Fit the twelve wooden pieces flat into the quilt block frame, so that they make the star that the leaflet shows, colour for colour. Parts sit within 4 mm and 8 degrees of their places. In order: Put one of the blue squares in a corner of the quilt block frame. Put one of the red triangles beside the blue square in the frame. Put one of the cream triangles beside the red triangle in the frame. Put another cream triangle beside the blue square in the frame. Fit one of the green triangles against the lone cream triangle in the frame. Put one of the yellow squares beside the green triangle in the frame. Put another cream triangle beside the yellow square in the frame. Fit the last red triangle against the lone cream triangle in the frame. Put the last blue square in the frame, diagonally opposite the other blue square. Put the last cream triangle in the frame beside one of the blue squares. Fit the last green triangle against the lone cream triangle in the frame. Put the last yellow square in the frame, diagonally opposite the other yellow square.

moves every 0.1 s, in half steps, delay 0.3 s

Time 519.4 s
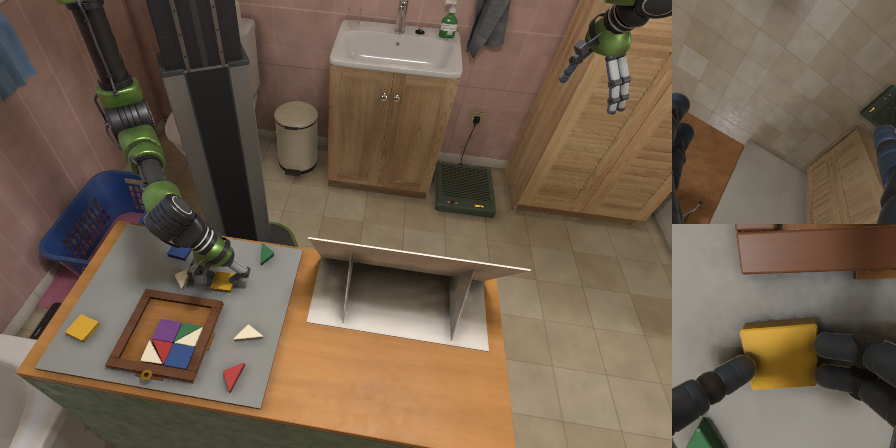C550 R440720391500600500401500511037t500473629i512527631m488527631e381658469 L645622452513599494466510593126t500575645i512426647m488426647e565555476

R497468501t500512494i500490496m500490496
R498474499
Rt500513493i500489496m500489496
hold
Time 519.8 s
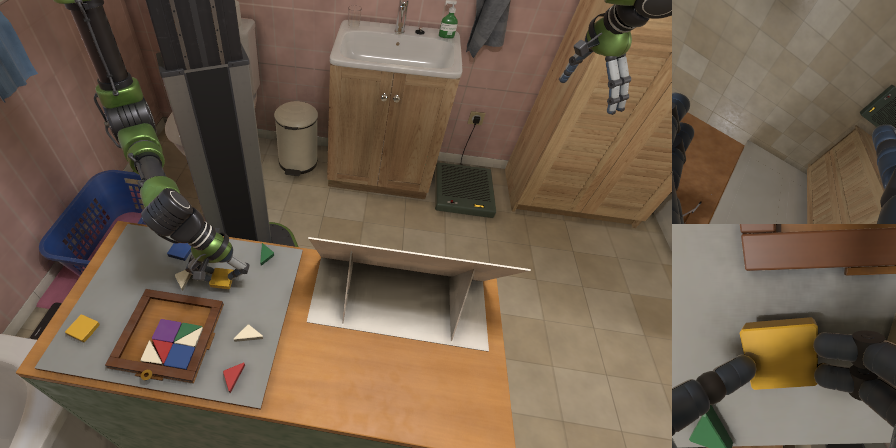C550 R440716391500600500401500511037t500473629i512527631m488527631e380658469 L645622452513599494466510593126t500575645i512426647m488426647e565555476

Rt500514493
hold
hold
R490490490500502500500
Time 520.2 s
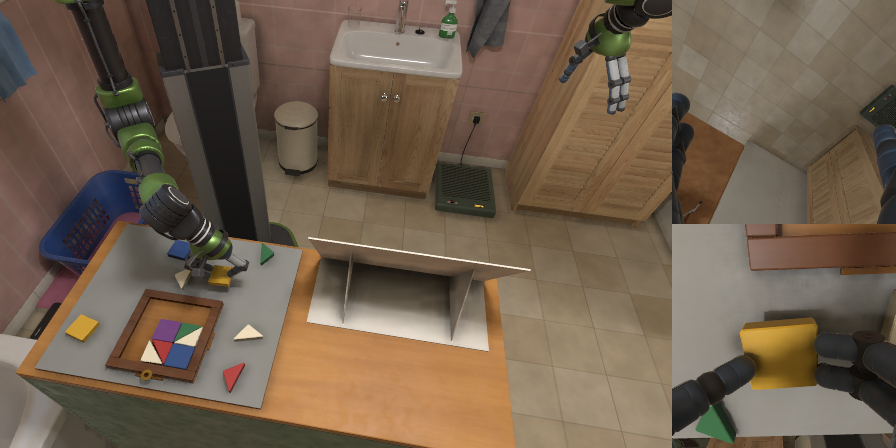C550 R440713391500600500401500511037t500473629i512527631m488527631e381658469 L645622452513599494466510593126t500575645i512426647m488426647e565555476

R484484472
R467478437500504500500
R454482407500506500500
R447492391498508499500
R446506398500508500500
R458516423
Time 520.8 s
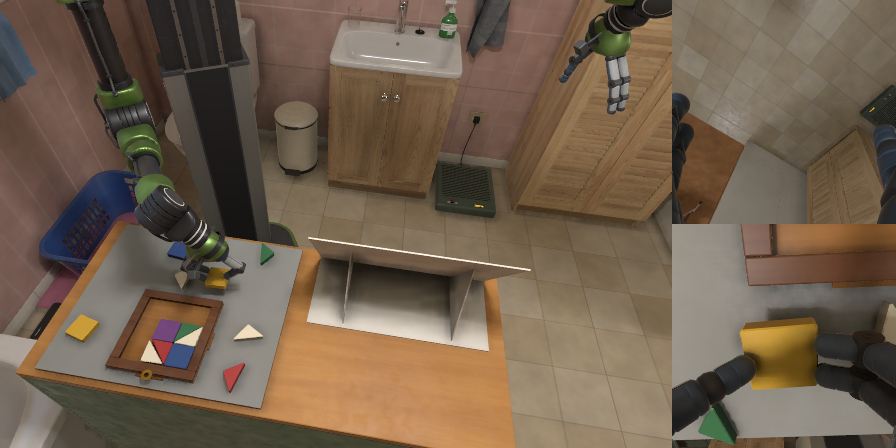C550 R438711387500600500401500512037t500473629i512527631m488527631e381658467 L645622452513599494466510593126t500575645i512426647m488426647e565555476

R471520454500504500500
R484514479
hold
hold
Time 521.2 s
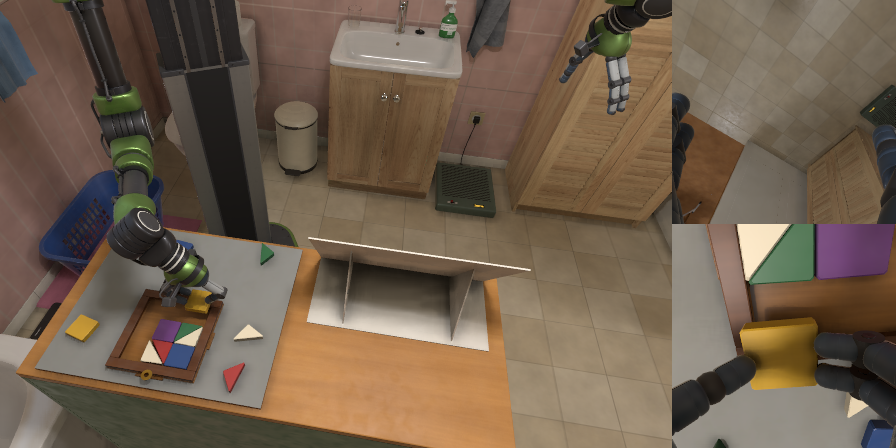C550 R430711371500600501401500516037t500473629i512527631m488527631e384656455 L645622452513599494466510593126t500575645i512426647m488426647e565555476

R497500501
hold
hold
R501502498
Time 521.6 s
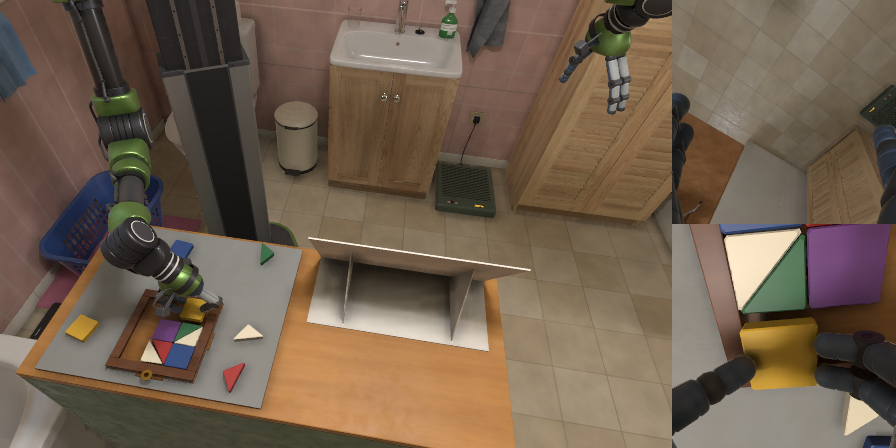C550 R429713368500600501401500517037t500473629i512527631m488527631e384656453 L645622452513599494466510593126t500575645i512426647m488426647e565555476

R502504497
R502506497
R501508498
R500512500
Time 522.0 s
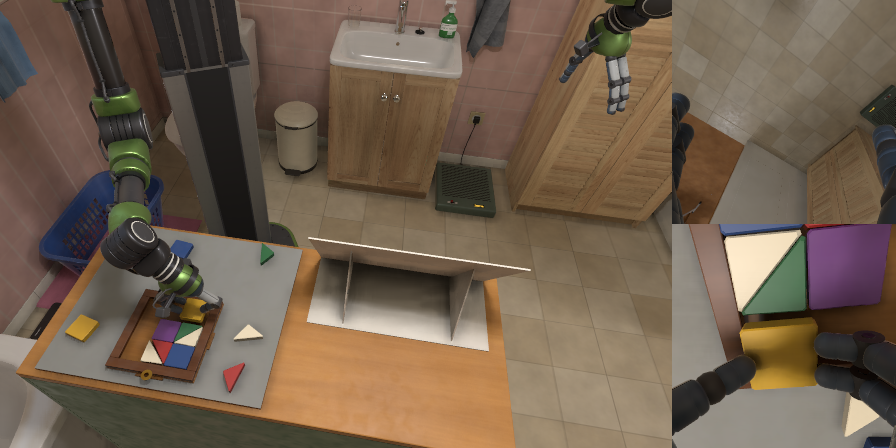C550 R429714368500600500401500517037t500473629i512527631m488527631e384655453 L645622452513599494466510593126t500575645i512426647m488426647e565555476

R500516500
R497516501
R497514501
R498508503
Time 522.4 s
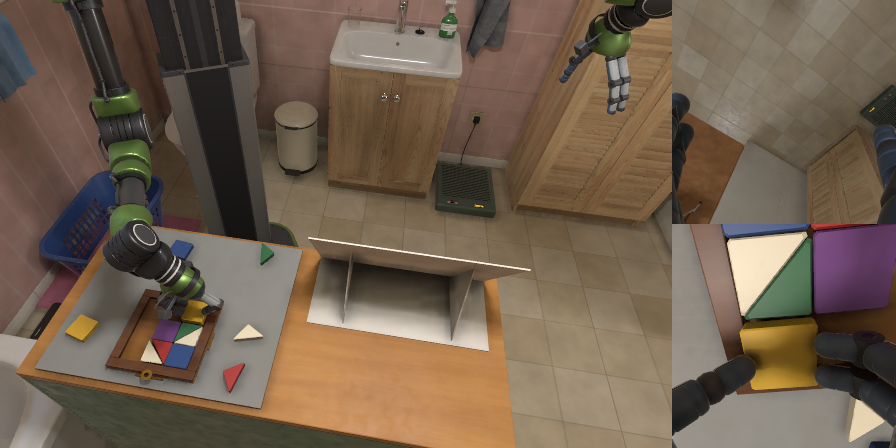C550 R429715368500600501401500517037t500473629i512527631m488527631e384655452 L645622452513599494466510593126t500575645i512426647m488426647e565555476

hold
hold
R499500502
hold
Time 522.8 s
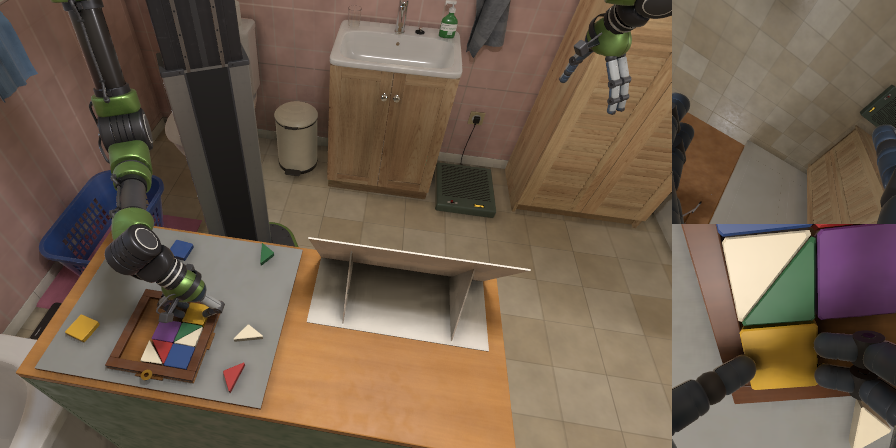C550 R429717367500600501401500517037t500473629i512527631m488527631e385655452 L645622452513599494466510593126t500575645i512426647m488426647e565555476

hold
Rt500508497i500494498m500494498
R497498501t500499500i500499500m500499500
Rt500498500i500502500m500502500
Rt500497500i500503500m500503500
Rt500496500i500504500m500504500
hold
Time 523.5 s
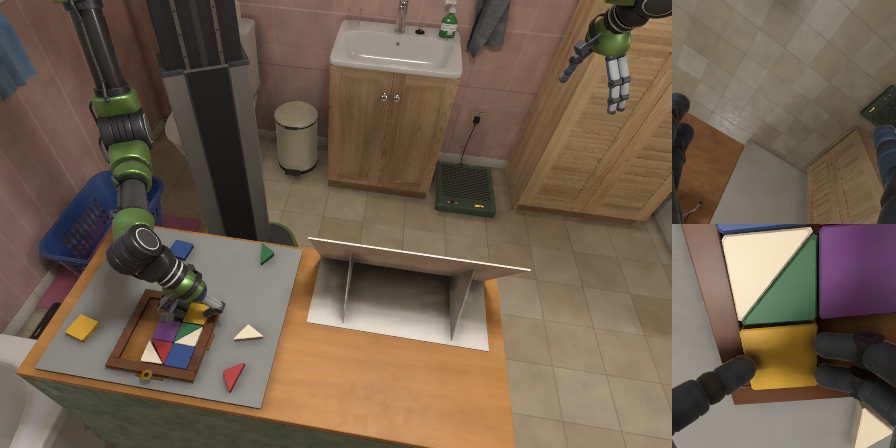C550 R429718368500600501401500517037t500473629i512527631m488527631e385655452 L645622452513599494466510593126t500575645i512426647m488426647e565555476

hold
Rt500499501
R497492501
R497478501499498497500
R500468500497480498500
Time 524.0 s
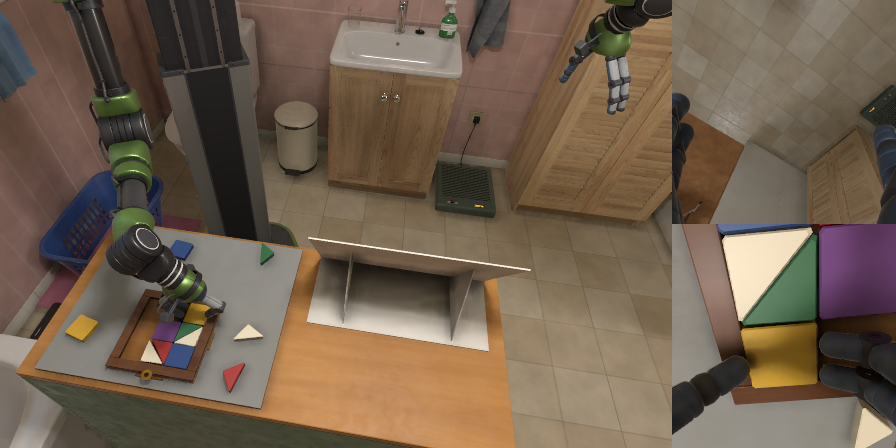C550 R430718368500600500401500517044t500469629i512531631m488531631e385655452 L645622452513599494466510593126t500575645i512426647m488426647e565555476

R507466499492448498500
R513470498486418497500
R517472498477396496500
R520476497470386497500
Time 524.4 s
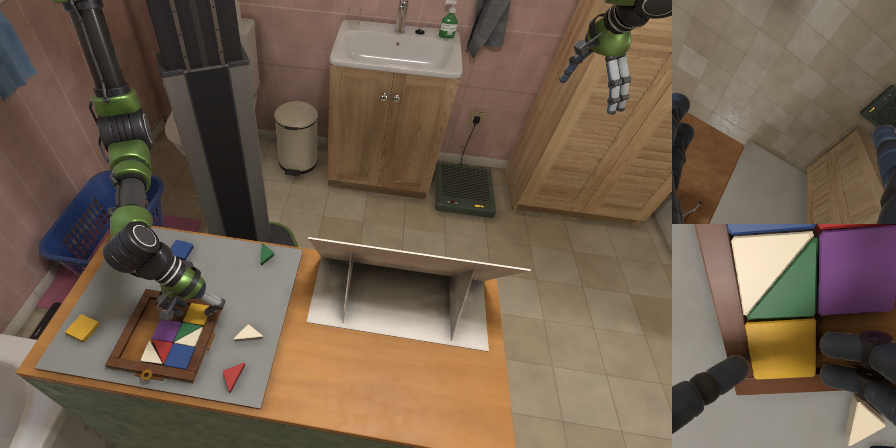C550 R430715367501600499401501512045t500468630i512531631m488531631e384655452 L645622452513599494466510593126t500575645i512426647m488426647e565555476

R522474498462382499500
R522476498455382502500
R520478497453384506500
R521480496452386512500
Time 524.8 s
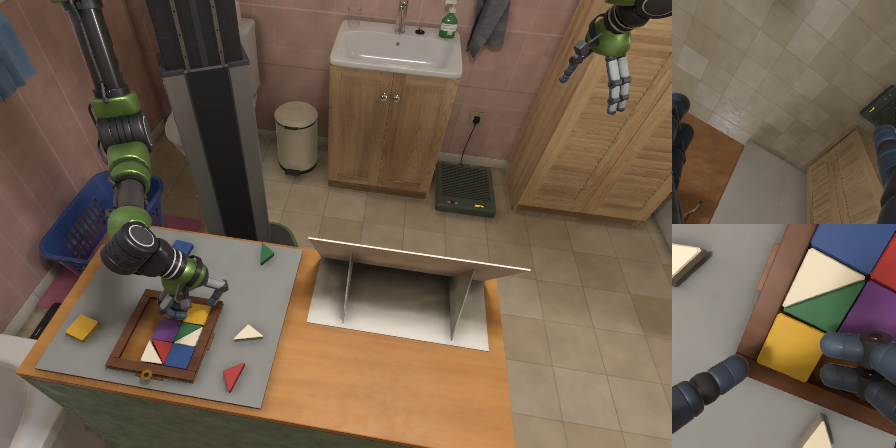C550 R433710367506599488409500457045t500468630i512531631m488531631e386654449 L645622452513599494466510593126t500575645i512426647m488426647e565555476

R521482496451386518500
R524484495449388524500
R524488495452388532500
R524490495455388539500
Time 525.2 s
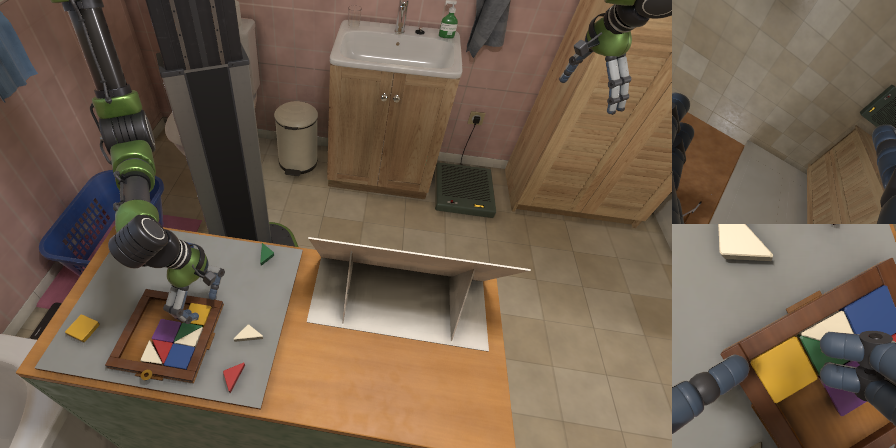C550 R436707365516594469453479414045t500468630i512531631m488531631e387654448 L645622452513599494466510593126t500575645i512426647m488426647e565555476

R524494495461388544500
R525496493467388550500
R525498493474390554500
R526500492479390557500
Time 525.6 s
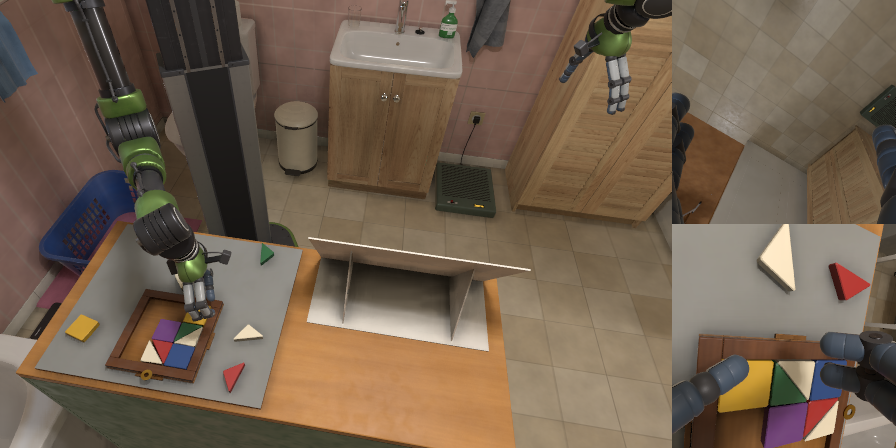C550 R441705364524587457515452413045t500468630i512531631m488531631e390654450 L645622452513599494466510593126t500575645i512426647m488426647e565555476

R526502492485388558500
R526504492492388558500
R524506491500386557500
R523508492506386554500
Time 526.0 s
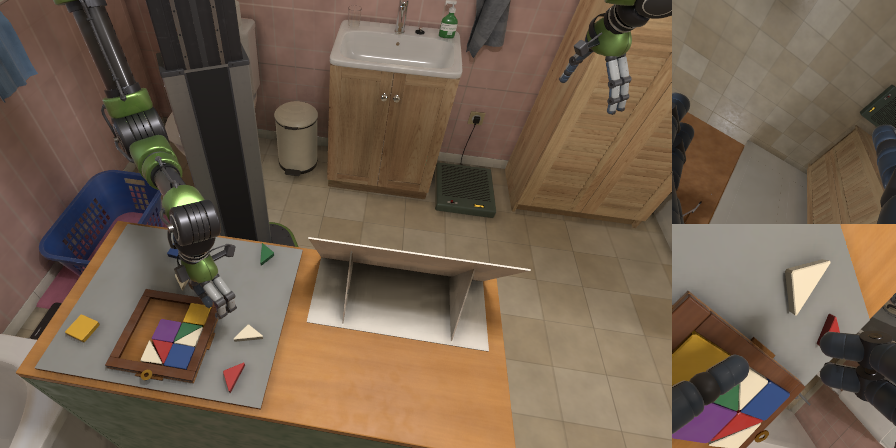C550 R444705362525587458567453443045t500468630i512531631m488531631e395653449 L645622452513599494466510593126t500575645i512426647m488426647e565555476

R523510492511386553500
R524510491514384547500
R522510490515382543500
R522510490516380537500
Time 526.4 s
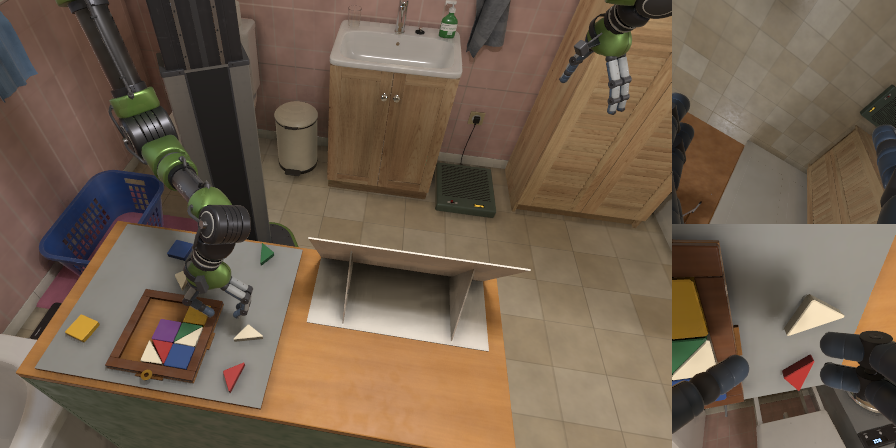C550 R449707361519594473598482506046t500468630i512531631m488531631e401650445 L645622452513599494466510593126t500575645i512426647m488426647e565555476

R523514492515378530500
R523512492515378522500
R522514494512378516500
R520512493506386510500
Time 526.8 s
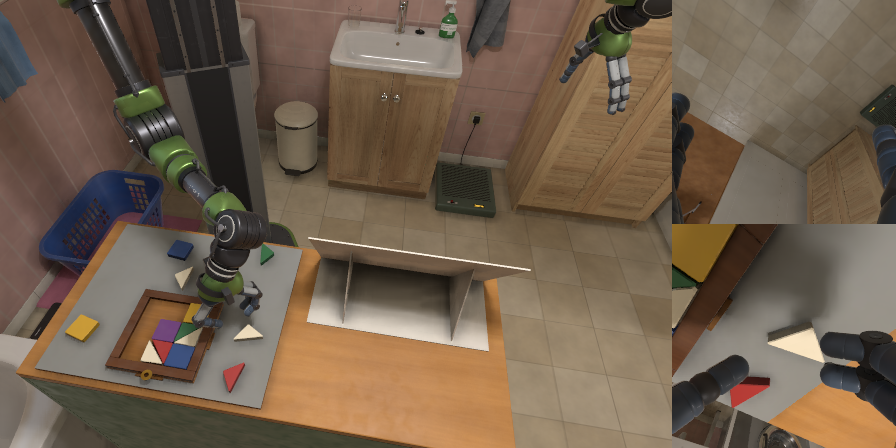C550 R454709359508599491576500565046t500468630i512531631m488531631e406647442 L645622452513599494466510593126t500575645i512426647m488426647e565555476

R516512496503400506500
R512510495501422503500
R506510497500444500500
R502508497499466497500
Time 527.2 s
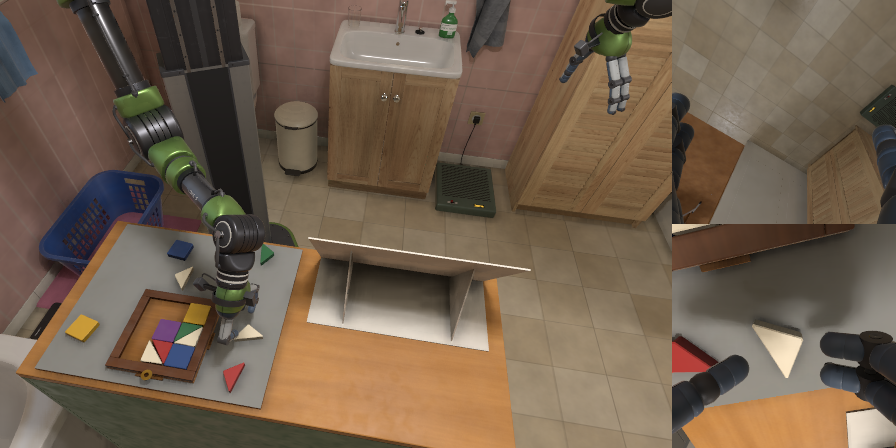C550 R457711359501600501520499598046t500468630i512531631m488531631e405647442 L645622452513599494466510593126t500575645i512426647m488426647e565555476

R498506499
hold
hold
hold
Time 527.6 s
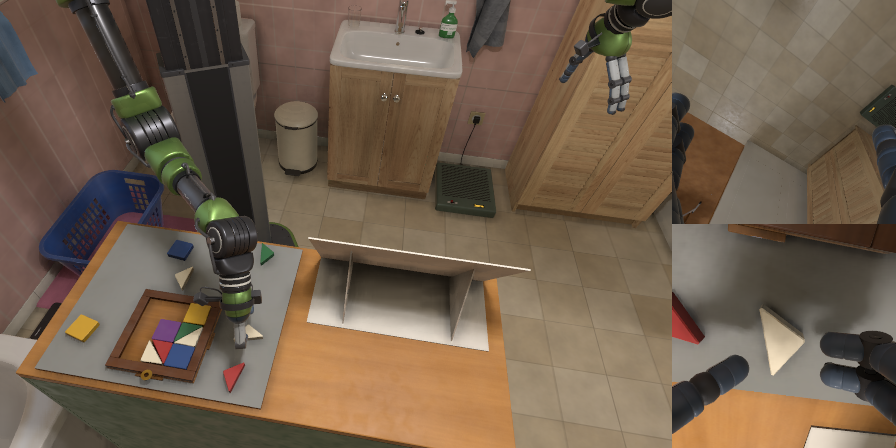C550 R459713358499600501489499599046t500468630i512531631m488531631e404648442 L645622452513599494466510593126t500575645i512426647m488426647e565555476

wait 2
R502508501t500501499i500499499m500499499
R504520500t500505498i500496499m500496499
R504530500t500504500i500496500m500496500
R502532501t500503499i500497499m500497499
